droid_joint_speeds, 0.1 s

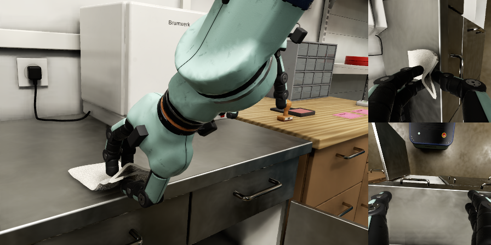R joints -33 37 -4 79 -41 89 -81, 584 5 135, 0 0 -100, 0 100 0, 152, tips 0 -92 177, 15 90 178, -15 90 178. L joints -45 21 -60 135 -24 -19 22, 599 306 37, 71 0 -71, -71 0 -71, 14, tips 0 18 175, 15 -21 178, -15 -16 176. Torso joints 386. Camera 185 538 247, 74 -63 -24, -63 -77 6

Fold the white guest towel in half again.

[-0.01, 0.01, 0.00, -0.01, 0.00, 0.00, 0.00, 0.00, 0.000, 0.000, 0.000, 0.000, 0.000, 0.000, 0.000, 0.000, 0.000, 0.38, -0.26, 0.53, -0.31, -0.64, 0.88, 0.02, 1.00, 0.000, 0.000, 0.000, 0.000, 0.000, 0.000, 0.000, 0.000, 0.000, 0.000]
